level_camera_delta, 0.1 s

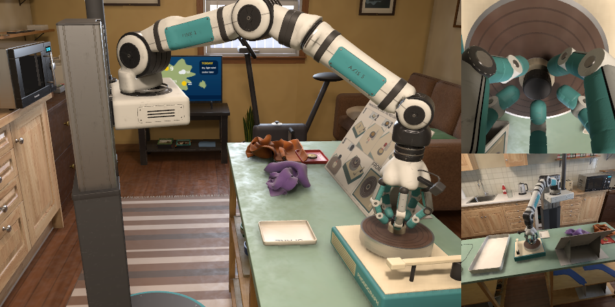R 386 450 838, 0 100 0, -78 0 63, 40, tips 0 -28 146, 26 -8 146, 16 23 147, -16 23 146, -27 -8 146. Base. Camera 573, 0 33 94, 100 -1 0

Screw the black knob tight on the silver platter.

R501500500500501500490t500507500i494502500m496494500r504495500l506502500 B500500500
